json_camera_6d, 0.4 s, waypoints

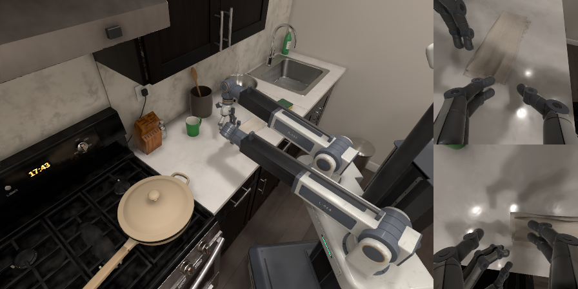R 56 -93 1361, -2 86 51, 64 -38 67, 73, tips 0 -46 146, 12 45 147, -12 44 147. L 123 -23 1323, 28 16 95, 89 31 -32, 36, tips 0 27 146, 12 -26 146, -12 -26 147. Camera 952, 2 -72 -69
{"right": {"position": [0.056, -0.093, 1.361], "rotation": [-0.769, -0.342, 0.540, 0.639, -0.382, 0.668], "gripper": 0.073, "thumb": [0.000, -0.046, 0.146], "index": [0.012, 0.045, 0.147], "middle": [-0.012, 0.044, 0.147]}, "left": {"position": [0.123, -0.023, 1.323], "rotation": [0.347, -0.936, 0.053, 0.894, 0.313, -0.320], "gripper": 0.036, "thumb": [0.000, 0.027, 0.146], "index": [0.012, -0.026, 0.146], "middle": [-0.012, -0.026, 0.147]}}

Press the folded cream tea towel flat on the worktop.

{"right": {"position": [0.056, -0.093, 1.361], "rotation": [-0.769, -0.342, 0.540, 0.639, -0.382, 0.668], "gripper": 0.074, "thumb": [0.000, -0.046, 0.146], "index": [0.012, 0.045, 0.147], "middle": [-0.012, 0.045, 0.147]}, "left": {"position": [0.123, -0.028, 1.337], "rotation": [0.344, -0.937, 0.060, 0.928, 0.329, -0.173], "gripper": 0.024, "thumb": [0.000, 0.020, 0.145], "index": [0.012, -0.021, 0.146], "middle": [-0.012, -0.021, 0.147]}}
